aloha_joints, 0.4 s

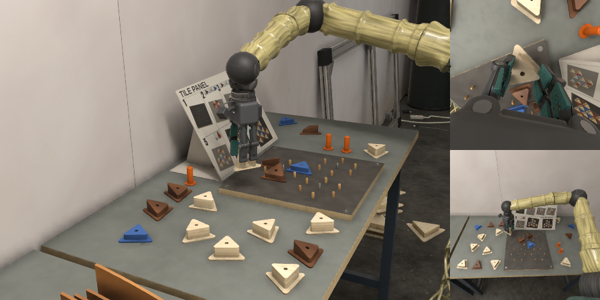R joints 114 60 61 106 -81 -78 41, 717 -371 128, 1 0 -100, 1 -100 0, 45. Torso joints 662. Base. Camera 1254 821 625, -35 -87 -35, -92 38 -3
[1.983, 1.052, 1.057, 1.847, -1.420, -1.369, 0.715, 0.41, 0.662, 0.000, 0.000, 0.000]

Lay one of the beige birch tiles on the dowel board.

[2.042, 1.258, 1.017, 1.991, -1.483, -1.421, 0.584, 0.31, 0.662, 0.000, 0.000, 0.000]
